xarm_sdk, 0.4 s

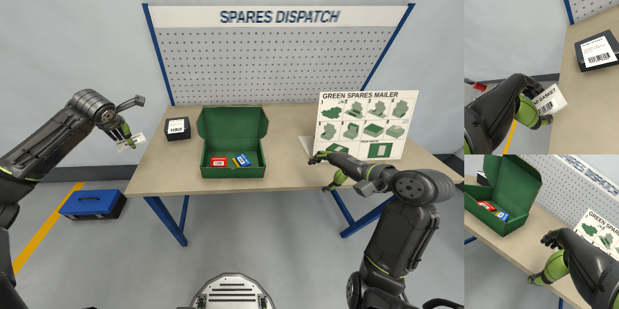R 408 -283 126, 26 21 -94, 93 21 30, 79, tips 15 0 125, 21 94 125, 4 94 125, -13 95 122, -28 96 107. L 552 386 154, 5 -1 -100, -79 -61 -3, 51, tips 15 -12 124, 21 -78 126, 4 -78 126, -13 -78 122, -27 -72 109. Base. Head 0 45. Camera 98 0 530, 71 0 -71, 0 -100 0
right.set_servo_cartesian([407.7, -283.3, 126.3, 162.4, -8.4, 105.2])
right.set_gripper_position(703)
right.move_thumb(15.2, -0.2, 124.7)
right.move_index(20.6, 94.0, 125.1)
right.move_middle(4.3, 94.5, 125.4)
right.move_ring(-12.9, 95.4, 121.7)
right.move_little(-28.0, 96.1, 106.6)
left.set_servo_cartesian([551.6, 385.6, 153.9, -178.1, -2.4, -52.6])
left.set_gripper_position(451)
left.move_thumb(15.2, -12.1, 124.4)
left.move_index(20.8, -78.2, 125.8)
left.move_middle(4.0, -77.9, 125.5)
left.move_ring(-12.6, -77.7, 121.6)
left.move_little(-27.2, -72.4, 109.2)
base.move(0.0, 0.0, 0.0)
head.move(-0.1, 45.1)

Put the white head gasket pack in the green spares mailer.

right.set_servo_cartesian([412.7, -282.8, 124.3, 162.5, -8.5, 105.2])
right.set_gripper_position(705)
right.move_thumb(15.4, -0.4, 124.5)
right.move_index(20.6, 94.1, 125.0)
right.move_middle(4.3, 94.7, 125.4)
right.move_ring(-12.9, 96.0, 121.7)
right.move_little(-28.0, 96.0, 106.7)
left.set_servo_cartesian([556.8, 386.0, 150.9, -178.3, -2.2, -52.6])
left.set_gripper_position(330)
left.move_thumb(14.8, -27.6, 122.6)
left.move_index(21.1, -68.9, 124.8)
left.move_middle(3.9, -72.9, 124.5)
left.move_ring(-12.6, -76.7, 121.6)
left.move_little(-27.3, -73.0, 109.2)
base.move(-1.3, 0.5, 0.4)
